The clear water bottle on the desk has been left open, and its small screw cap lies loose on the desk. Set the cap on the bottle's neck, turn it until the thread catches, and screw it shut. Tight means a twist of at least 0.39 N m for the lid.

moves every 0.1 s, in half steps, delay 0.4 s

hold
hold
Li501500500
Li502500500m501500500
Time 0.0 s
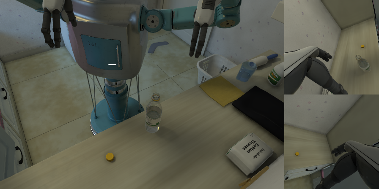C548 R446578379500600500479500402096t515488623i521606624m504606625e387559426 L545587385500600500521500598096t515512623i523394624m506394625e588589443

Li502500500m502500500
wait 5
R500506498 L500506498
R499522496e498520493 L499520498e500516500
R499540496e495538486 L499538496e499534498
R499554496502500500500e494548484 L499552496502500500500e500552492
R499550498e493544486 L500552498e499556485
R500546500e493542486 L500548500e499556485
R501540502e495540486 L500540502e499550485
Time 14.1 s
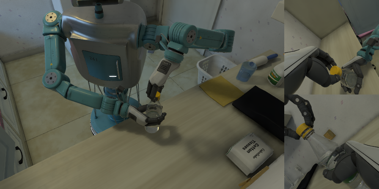C548 R525660371595502532532500405018t516525622i521563623m506553623e408659410 L517630368500600501570499571023t516473624i524435625m507436625e585611426

L500502500500610500500
L500502500500610500500
L500502500500610498500
L500502498499608498500
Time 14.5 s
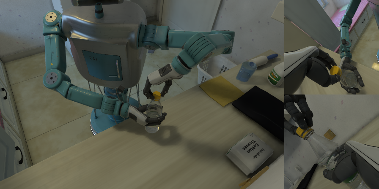C548 R525660371595503532532500405018t516525622i521563623m506553623e408660411 L517630368500600501600500500023t515473624i524435625m507436625e580606418

L500502498498594500500
L500502500500580500500
L500502500500570498500e455474475
L500502500499552498500e462462489
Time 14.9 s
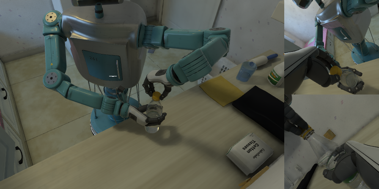C548 R525660370595503532532500405018t516526622i521563623m506553623e408659411 L517630368500600501571501430023t515473624i524435625m507436625e568598405

L500502500499532498500e472458504
L502502500498522500500e478464505
L502502499498520500500e480470505
L500502498500520500500e481476504
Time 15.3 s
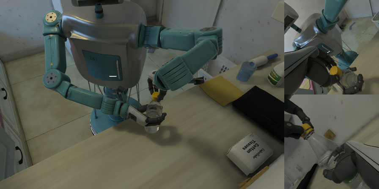C548 R525660370595502532532501405018t516526622i521563623m506553623e408659410 L516631368500600501529501404023t515473624i524435625m507436625e559593399

L500502500500518500500e481476504
Lt503477492m499509496
L502502500498504500500
L502502499
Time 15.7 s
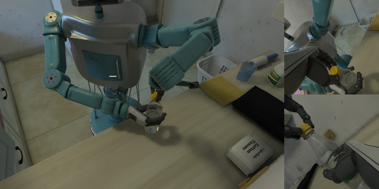C548 R525660370595502532532501405018t516526622i521563623m506553623e408660411 L517631368500600501513501401023t514473624i524435625m507436625e554586400

hold
Lt503475491i498515494m500511496
Lt502486496i499508497m500506498
L500500500500498500500t500499500i500501500m500501500
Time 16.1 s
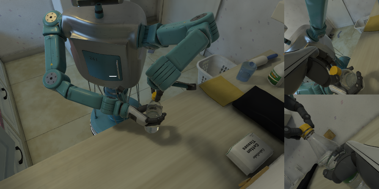C548 R525660370595502532532501405018t516526622i521563623m506553623e408660411 L517631368500600501508501400023t515473624i524435625m506436625e553584400

Lt500501500i500499500m500499500
L500502498500496500500t500501500i500498500m500498500
L500502498500494500500t500501500i500498500m500498500
L502500500500492500500t500502500i500498500m500498500
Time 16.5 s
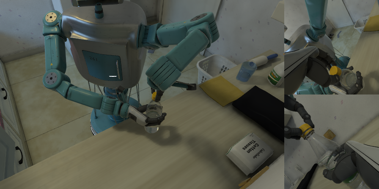C548 R525660370595502532532501405018t516526622i521563623m506553623e408660411 L517631368500600501509501400024t514474624i524435625m506435625e553584400

L502500500500482500500t501507500i499492500m500492500
L500500500500464500500t501506500i499493500m501491500
Rt503528491i499492498m499488494 L500500500500442500500
L500500502500424498500m501498500
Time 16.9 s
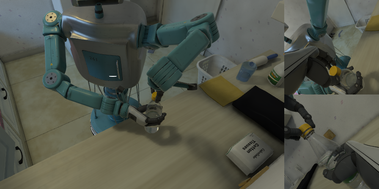C548 R525660370595502532532501405018t516526622i521563623m506553623e408660411 L517631367500600501513501401029t514476624i524432625m506432625e553584401

L501500502500412500500m500501500
L500500502500408500500
L500500502500406500500
L500500502500406500500e561528560
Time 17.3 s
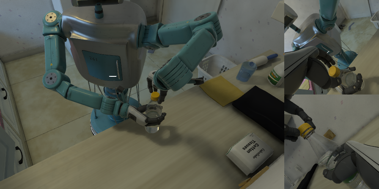C548 R525660370595502532532500405017t517526622i521563622m507553623e408660411 L517631368500600501549500413042t515481624i523425625m507424625e559585405

L500498502500408500500
L500498500500408500500
L498498500500414500500
L498500501500426502500
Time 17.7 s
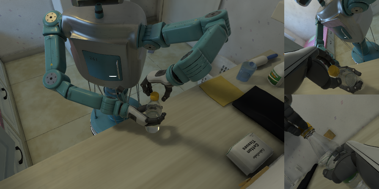C548 R525660370595502532532500405017t517526622i521563622m508553623e408660411 L517631368501600500593500462042t515482624i523425625m506425625e571589416

L500500502500448502500
L500500500500474500500
hold
L500500500500500500500
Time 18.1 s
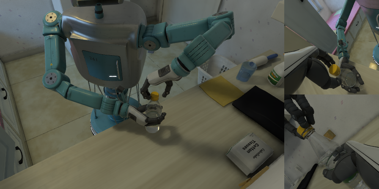C548 R525660371595502532532500405017t517526622i521563622m508553623e408660410 L517631368500600500598500522042t515482624i523425625m506425625e580594428

Rt503528491i500493499m497487494
Lt500498500i500501500m500502500
L496500501t500496500i500504500m500504500
Ri500491498m503493497 L489500502m500504500
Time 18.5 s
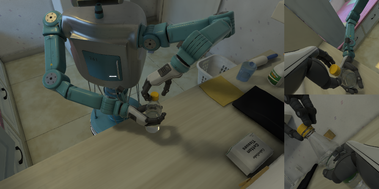C548 R525660370595502532532500405017t517526622i521563622m508553623e408660410 L517631368500600500594500533042t515482624i523425625m506425625e581594430

Lt500501500i500504500m500504500
Li500504500m500504500
Rt501527491m501489495 Li500504500m500504500
Li500504500m500504500
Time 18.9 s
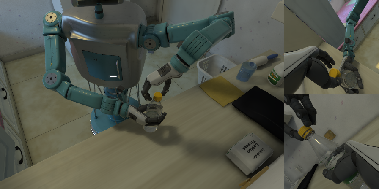C548 R525660370595502532532500405017t518526622i521564623m502552623e408660411 L516631368500600500594500533037t515480624i523428625m506428625e581594430

Li500504500m500504500
L500500500500502500500i500504500m500504500
L500500500500518500500i500504500m500504500
L500500500500538500500i500504500m500504500
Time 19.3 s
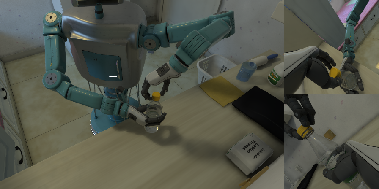C548 R525660371595502532532500405017t517526622i522564623m505553623e408660411 L515631368500600500594500533034t515481624i523433625m506433625e580594430

L500500500500562500500i500504500m500505500
L500500500500582500500i500504500m500499500
L500500500500592500500t500495500i500501500m500501500
L500502498500594500500t501481497i499507497m500507497
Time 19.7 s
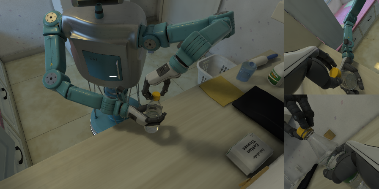C548 R525660371595502532532500405017t516526622i522564623m505553623e408660410 L515631368500600500598500520029t515482624i523438625m506438625e579594427

L500500498500588500500t502469492i498513495m499514494
L500500500500578500500t503466489i497517493m499516492
L500500500500562500500t503466488i497520493m499518492
L500500500500546500500t502466488i497520492
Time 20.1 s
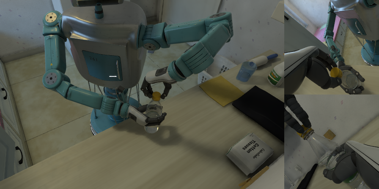C548 R525660370595502532532501405017t517526622i522564623m505553623e408660410 L516631368500600500591500459025t516479624i524439626m506439625e571590415

L500500500500526500500
hold
hold
L500500500500514500500
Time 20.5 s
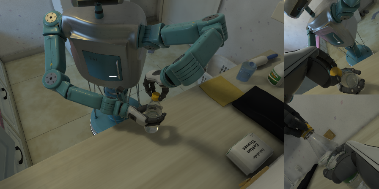C548 R525660370595502532532501405017t517526622i522564623m505553623e408660410 L515631368500600501563501423022t516477624i526440625m507440625e563588406

L500500500500528500500e481492487
L502500500500534500500
L502500500500534500500
L502500500500532500500
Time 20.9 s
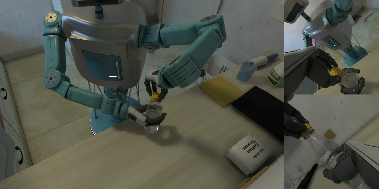C548 R525660370595502532532501405017t517526622i522564623m505553623e408660410 L516631368499600501557501418022t516478624i526440625m507441625e562588405

R500498500 L502500500500530498500
L502500500500526498500
L500500500500520500500i494519492m499514493
L500500500500512500500
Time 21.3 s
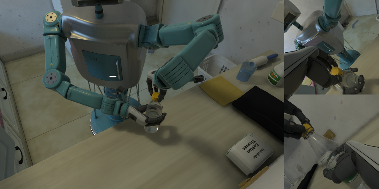C548 R525660370595502531531501405017t517526622i522564623m505553623e408659410 L516631368499600501537501407022t519478625i526440625m506442625e558586402

Lt496464487m499512493
hold
hold
L502500500500518500500
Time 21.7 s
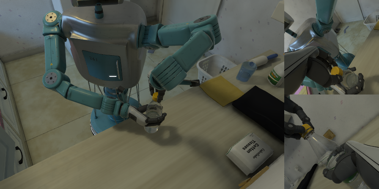C548 R525660370595502531531501405017t517526622i522564623m505553623e408659410 L516631368500600501523501403022t521478625i525440626m506443625e556586401

L504500501500532500500t495465487e482486498
Rt500527492i499492499m500488494 L502500500500536500500e473472502
L502500500500530500500e474470506
L502500500500520500500t493465487m500512494
